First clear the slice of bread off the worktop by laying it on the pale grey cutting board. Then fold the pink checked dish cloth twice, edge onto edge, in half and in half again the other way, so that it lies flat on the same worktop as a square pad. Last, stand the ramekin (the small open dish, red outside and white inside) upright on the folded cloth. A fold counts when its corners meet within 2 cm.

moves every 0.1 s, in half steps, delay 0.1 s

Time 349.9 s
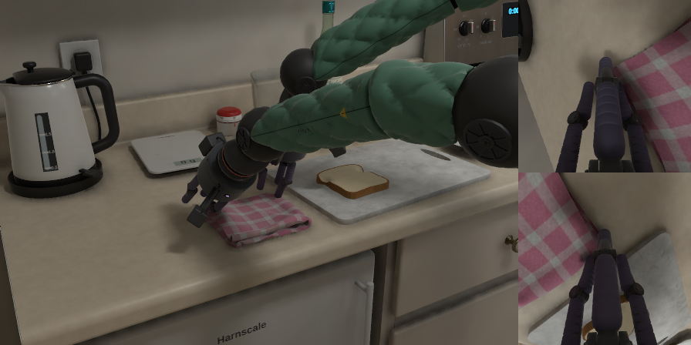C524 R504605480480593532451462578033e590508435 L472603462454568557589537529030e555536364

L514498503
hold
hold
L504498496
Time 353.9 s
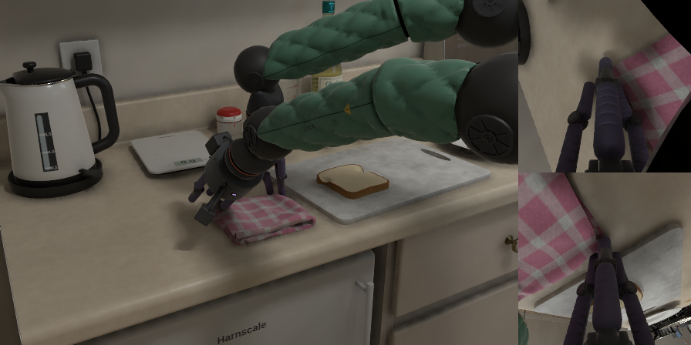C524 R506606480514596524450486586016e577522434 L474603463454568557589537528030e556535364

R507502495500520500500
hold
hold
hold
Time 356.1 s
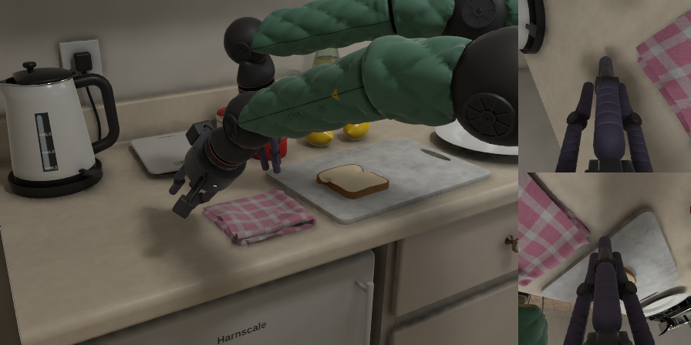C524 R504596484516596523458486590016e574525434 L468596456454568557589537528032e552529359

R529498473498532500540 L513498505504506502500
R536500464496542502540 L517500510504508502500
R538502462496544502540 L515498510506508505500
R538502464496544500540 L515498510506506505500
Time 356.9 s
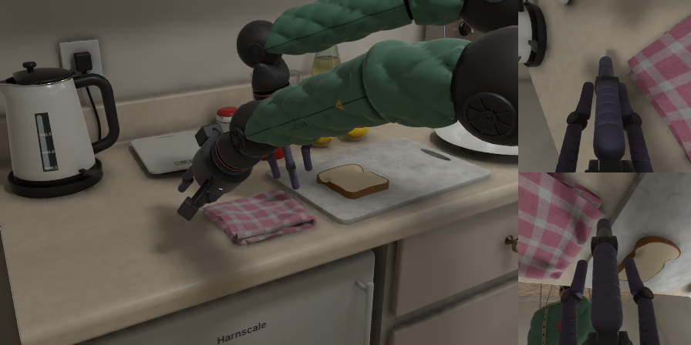C524 R514598474523597511499489599056e579517435 L471597460456564563590538524032e552529359

R525522472498532500540 L515512510504508504500
R518516482498520500537 L512508505
hold
hold
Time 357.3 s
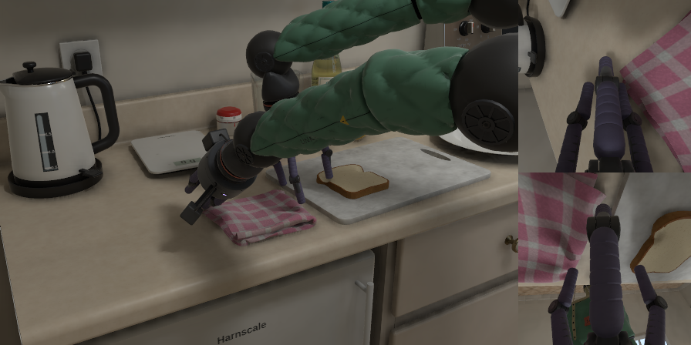C524 R519602469525597504520491597096e582516436 L473600462458562566590539520032e553530360

hold
hold
hold
hold
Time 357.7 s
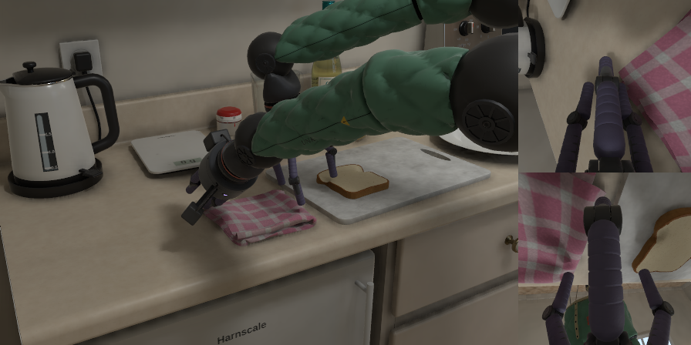C524 R519602469525597504521491597099e582516436 L473600462458562567590539520032e553530360

hold
hold
R500496498
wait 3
R502512500 L502498496
R500526502 L503502494
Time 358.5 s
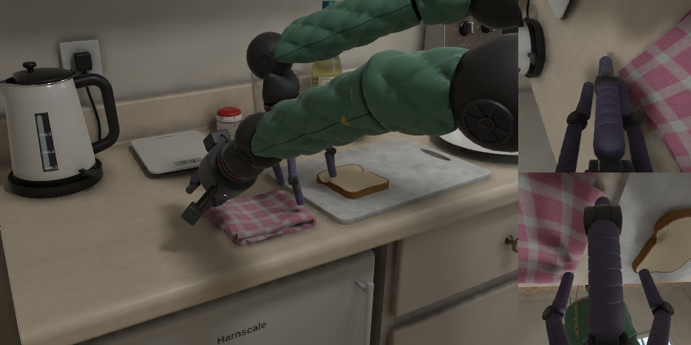C524 R519602469525597504521491597099e581516436 L473600462458562567590539520032e553530360

R500532504500502500500 L503506494
R500524502 L505510494
R502514500 L504510496
L504510498
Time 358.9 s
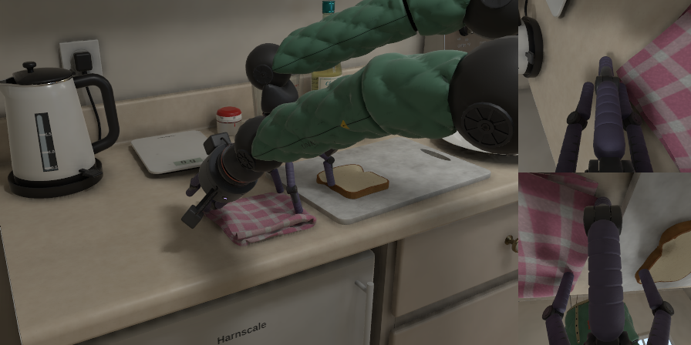C524 R518608470525597503522491597099e580520437 L474602462458562567590540520032e552531360

L504508500
R504502496 L506506503
L505500507
L507498509
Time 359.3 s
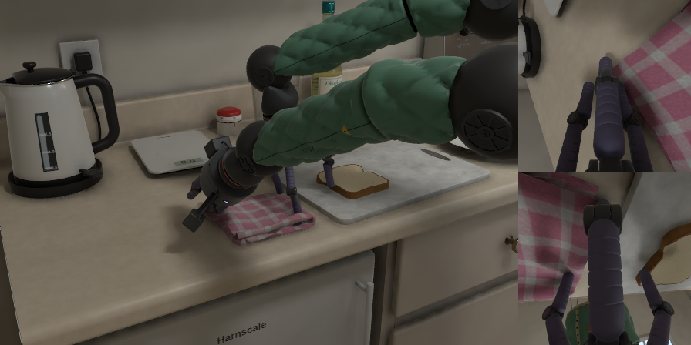C524 R518608470524597504522491597099e580520437 L474603462458562567590540520031e553533360

L505498509
L505498507
L503498506
L504498504
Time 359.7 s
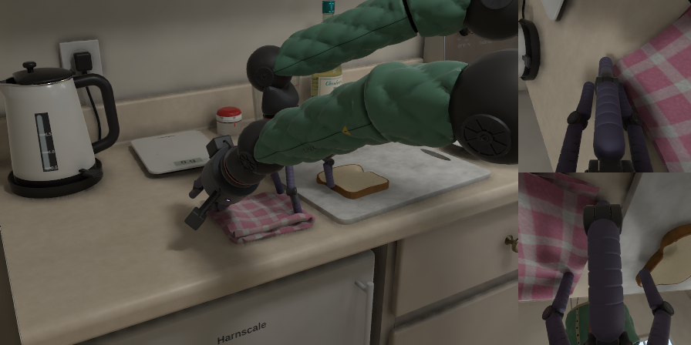C524 R518608470524597504522491597099e580520437 L474603464458562567590539520031e553534362

L504498502
hold
hold
hold
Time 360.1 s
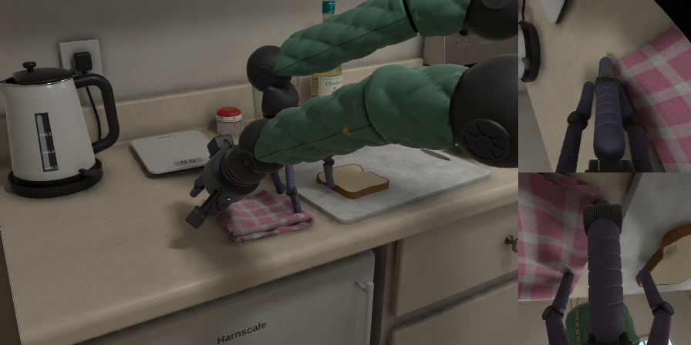C524 R518608470524597504522491597099e580520437 L475603465458562567590539520031e554535362

L502496500
L504498502
L503496506
L503496506
L503496506
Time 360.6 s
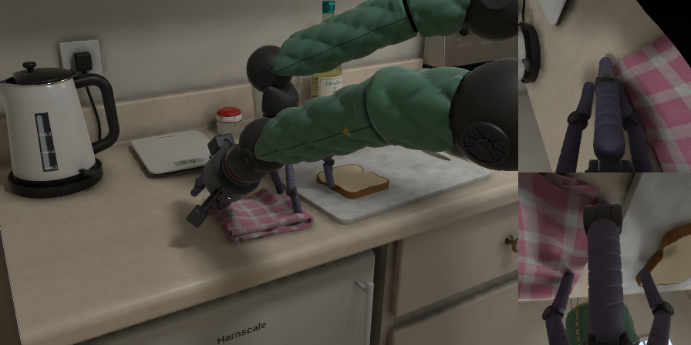C524 R518608470524597504522491597099e580520437 L475603467458562567590539520031e554537363

L504496504
R505492494 L504496502
R505482494
R506464497
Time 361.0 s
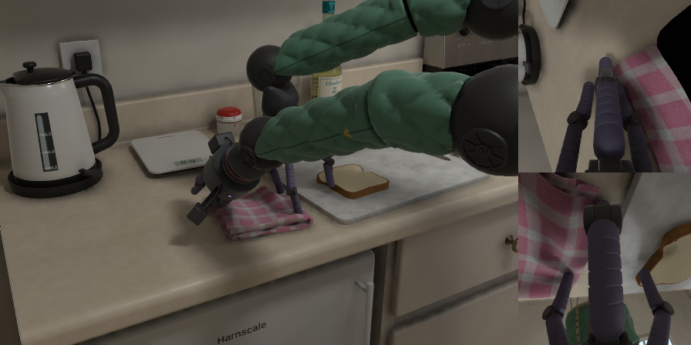C524 R518607470525597503522491597099e580519436 L475603468458562567590539520031e555538364

R508452499
R508460499
R506478497
hold
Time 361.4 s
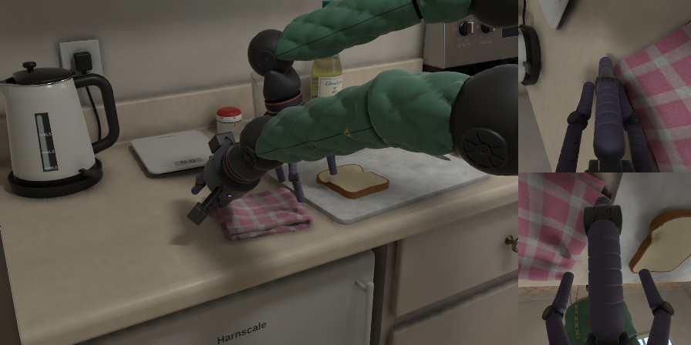C524 R519601470525597503522491597099e582515436 L475603468458562567590539520031e555538364

hold
L502488498
L500480496
L492466483
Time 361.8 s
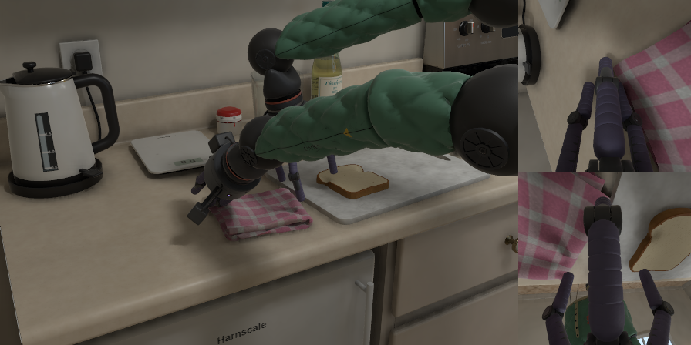C524 R519601470525597503522491597099e582515436 L475602468458562567590539520031e555538364

L484458464
L474458445
L473464437
L481480452
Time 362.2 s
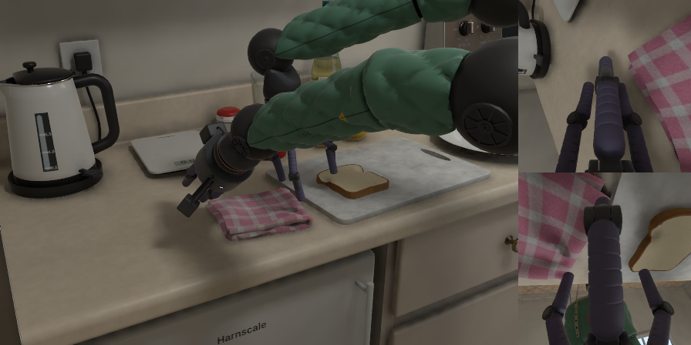C524 R519601470525597503522491597099e582515436 L470596460458562567590540520032e552529358

L493488475
R502496498
hold
hold
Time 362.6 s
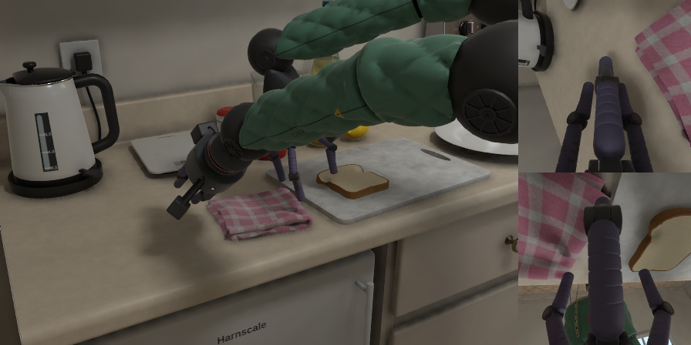C524 R519601470525597503522491597099e582515436 L469595458458562567590539520032e551527356

R489490505505486509493
R475484511510474515486
R466478517512466519500
R466478515512464521480
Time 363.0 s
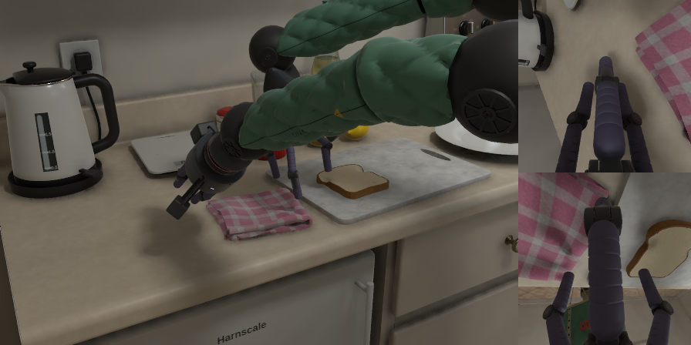C524 R515599472517598510510488599087e583512436 L469595458458562567590539520032e551527356

R466480517512462521500
R464480516514462522493
R464480516514464522500
R464480516514464522493
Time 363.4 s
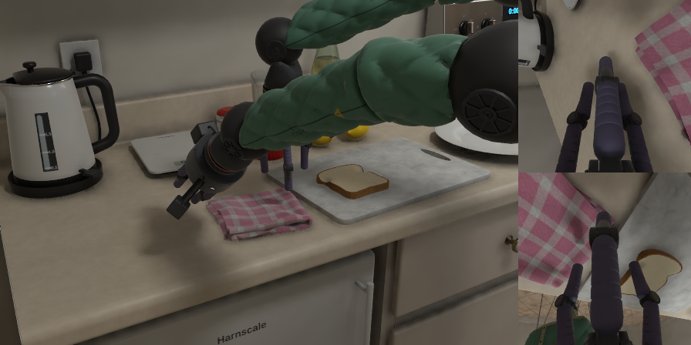C524 R508597476501598520489480597070e586508435 L469595458458562567590539520032e551527356

R464480516512464523500
R464482516512462521493e516496502
R466482515512464521500
R466484513512464521494
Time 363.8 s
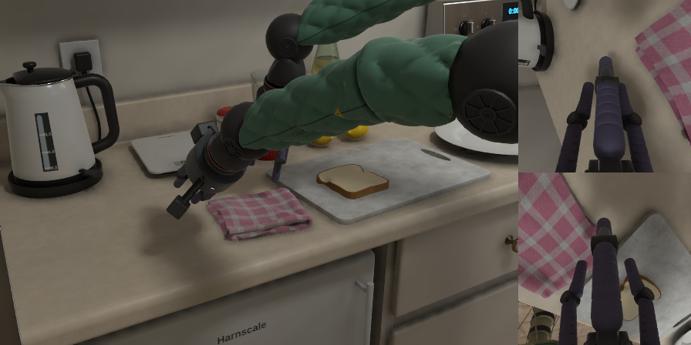C524 R501594480483595525470471591057e590505435 L469595458458562567590539520032e551527356

R466484513512464523500
R466484513512462523494
R465488510514462522500
R465490510514464522494
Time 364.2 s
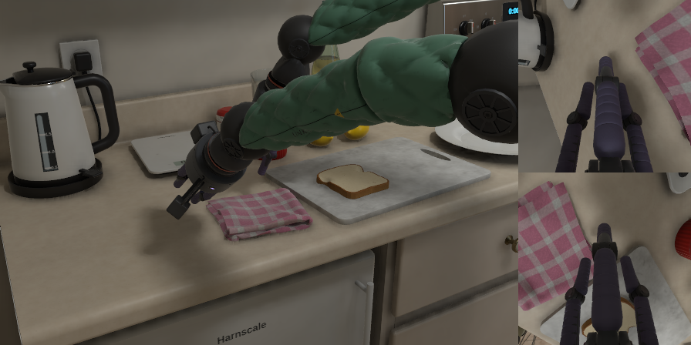C524 R494592483464590526455459579045e593503437 L469595458458562567590539520032e551527356

R463494508512464521500
R463492506512464521496
R463494504512462521500
R465496504512462521496
